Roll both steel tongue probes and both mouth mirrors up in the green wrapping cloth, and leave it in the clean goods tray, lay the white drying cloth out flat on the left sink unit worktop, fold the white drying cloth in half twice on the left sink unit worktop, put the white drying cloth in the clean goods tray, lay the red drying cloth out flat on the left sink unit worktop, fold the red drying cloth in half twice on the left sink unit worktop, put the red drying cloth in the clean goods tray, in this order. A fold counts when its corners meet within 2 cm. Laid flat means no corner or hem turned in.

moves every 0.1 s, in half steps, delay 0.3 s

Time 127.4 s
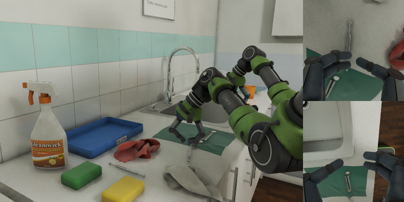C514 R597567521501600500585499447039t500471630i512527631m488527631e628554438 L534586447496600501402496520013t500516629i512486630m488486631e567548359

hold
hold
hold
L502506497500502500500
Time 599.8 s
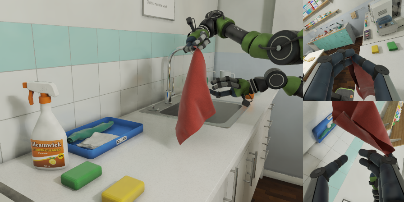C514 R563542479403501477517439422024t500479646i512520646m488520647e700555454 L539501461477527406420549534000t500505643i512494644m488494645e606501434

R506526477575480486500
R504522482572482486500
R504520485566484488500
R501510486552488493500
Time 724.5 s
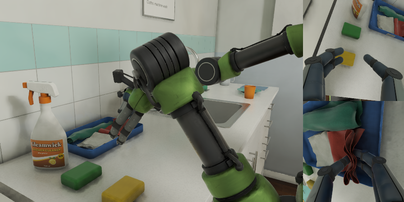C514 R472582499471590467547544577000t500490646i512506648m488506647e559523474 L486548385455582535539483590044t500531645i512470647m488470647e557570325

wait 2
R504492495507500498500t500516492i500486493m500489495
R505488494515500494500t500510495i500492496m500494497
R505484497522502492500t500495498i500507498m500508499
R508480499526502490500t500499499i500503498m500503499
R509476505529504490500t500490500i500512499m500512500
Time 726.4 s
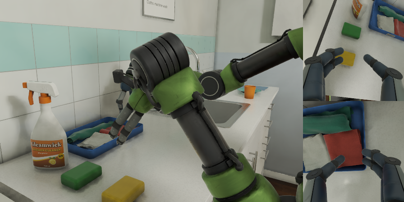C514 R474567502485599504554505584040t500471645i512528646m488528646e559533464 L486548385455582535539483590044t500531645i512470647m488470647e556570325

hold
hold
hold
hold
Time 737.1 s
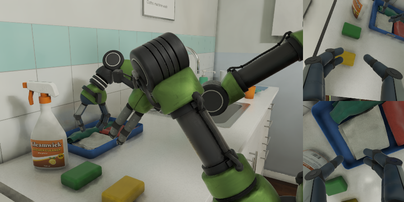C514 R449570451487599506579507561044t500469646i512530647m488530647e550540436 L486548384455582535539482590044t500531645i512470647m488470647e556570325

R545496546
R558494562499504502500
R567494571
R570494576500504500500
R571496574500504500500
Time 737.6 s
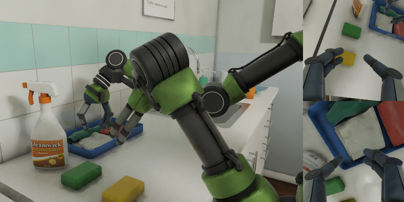C514 R453569456487599506580507560044t500469646i512530647m488530647e554543439 L486548384455582535539482590044t500531645i512470647m488470647e556570325

R573496573500504500500
R573498565500504500500
R574500561502504501500
R575502554502504501500
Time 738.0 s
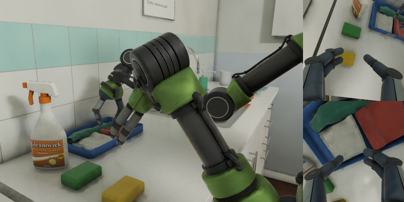C514 R464569468487599505581508558044t500469646i512530647m488530647e561548444 L486548384455582535539482590044t500531645i512470647m488470647e556570325

R574504551503506502500
R576504550
R572506547502506501500
R565504541502504501500
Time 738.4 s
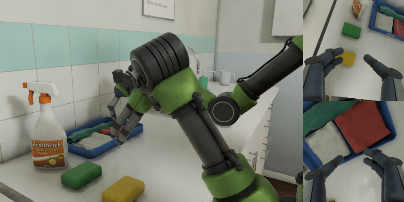C514 R476569478486599506582508556044t500469646i512530647m488530647e568553447 L486548384455582535539482590044t500531645i512470647m488470647e556570325

R551502532502504501500
R531500519
R517500508
hold
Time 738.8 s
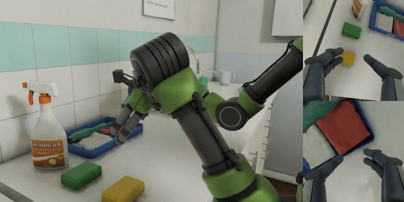C514 R487570486485599508584509554044t500469646i512530647m488530647e575557448 L486548385455582535539482590044t500531645i512470647m488470647e556570325

hold
hold
R518490496502502504500t500496500i500504500m500504500 L505498497t500504500i500496500m500497500
R535484494501504508500 L511496496i500495500m500496500
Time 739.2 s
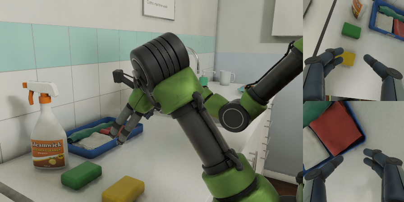C514 R490570487485598508584509553044t500469646i512530647m488530647e576558449 L486548385455582535539482590044t500531645i512470647m488470647e556570325

R560474492502506514500t500489500i500512500m500512500 L516494492t500510500i500489500m500489500
R580464489504508518500t500497500i500503500m500503500 L522492492t500503500i500496500m500496500
R592460486504510521500t500491500i500510500m500510500 L523492490t500510500i500490500m500490500
R598458486503512522500t500497500i500503500m500503500 L523492490t500504500i500497500m500497500
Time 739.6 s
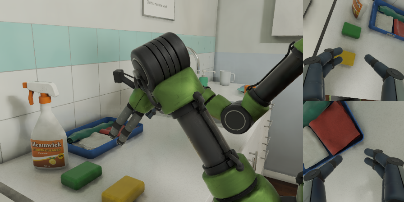C514 R494568487481598509585512552053t500464646i512534647m488534647e580561447 L487548384455582535539483590053t500536645i512466647m488466647e557570325

R598460488503512522500t500489500i500511500m500512500 L523492490t500511500i500489500m500489500
R599462494501512521500t500497500i500503500m500503500 L523492490t500503500i500497500m500497500
R601466498499512520500t500490500i500510500m500510500 L523492490t500510500i500489500m500489500
R602468499497512520500t500496500i500504500m500504500 L525490491t500503500i500496500m500496500
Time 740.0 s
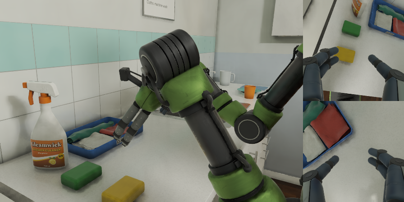C514 R509562485470594513586521547068t500457646i512542647m488542647e592568443 L491547383455582535539482590068t500543645i512458647m488458647e558571325

R602468499497512520500t500488500i500512500m500512500 L525490491t500511500i500488500m500488500
R600468500497512520500t500496499i500505499m500505499 L523490490t500504500i500496500m500496500
R585472499498510516500t500489499i500511499m500511499 L519492492t500511500i500489500m500489500
R568478498497508513500t500485500i500515500m500516500 L516494492t500516500i500485500m500485500
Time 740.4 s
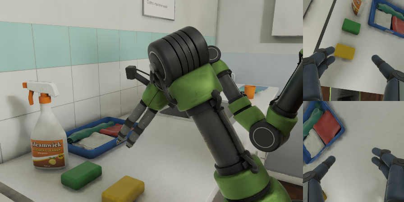C514 R525556485459590515585532541085t500449646i512550647m488550647e604572438 L494545381455582535539482590084t500551646i512450647m488450647e560571324

R542486498t500483501i500516501m500518500 Lt500519500i500484500m500484500
Li500489500
Rt500493499i500507499m500506499 Li500493499m500492499
Ri500504499 Lt500502500
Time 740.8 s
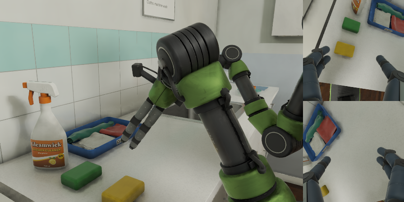C514 R537552485452587516584540536118t500432646i512567647m488568647e611574434 L497544380455582535539482590118t500568646i512433647m488434647e561572324

Lm500497500
Rt500499500m500501500
Li500499500
hold
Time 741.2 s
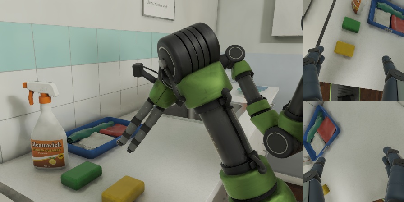C514 R538552485452587515584540536126t500426645i512573646m488573646e611574433 L497544380455582535539482590126t500575646i512427647m488426646e561572324

hold
hold
hold
hold
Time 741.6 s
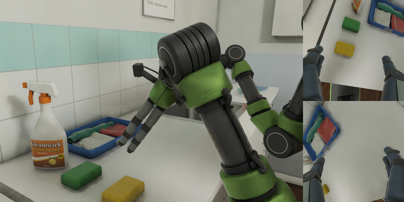C514 R538552485452587516584540536126t500425645i512574646m488574646e611574433 L497544380455582535539483590126t500575646i512426647m488426647e561572324

hold
hold
hold
hold
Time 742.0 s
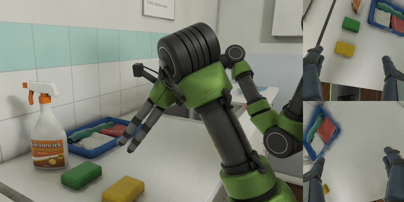C514 R538552485452587515584540536126t500425645i512574646m488574646e611574434 L497544380455582535539483590126t500575646i512426647m488426647e561572324

done
